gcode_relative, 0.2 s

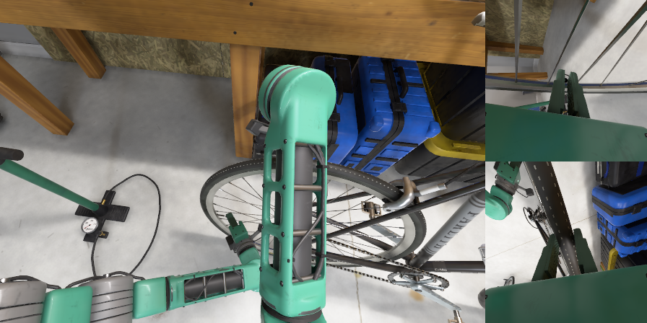R 497 107 627, 20 -9 -98, 86 50 13, 27. L 370 219 265, 35 84 -42, -18 -38 -91, 7. Base. Camera 248 42 1092, 34 30 -89, 66 -75 0

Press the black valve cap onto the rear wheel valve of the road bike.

T1 G91 G1 X0.0 Y0.0 Z0.0 A0.0 B0.0 C0.0 S13.8
T2 G91 G1 X-0.6 Y2.2 Z-0.6 A0.0 B0.0 C0.0 S0.0
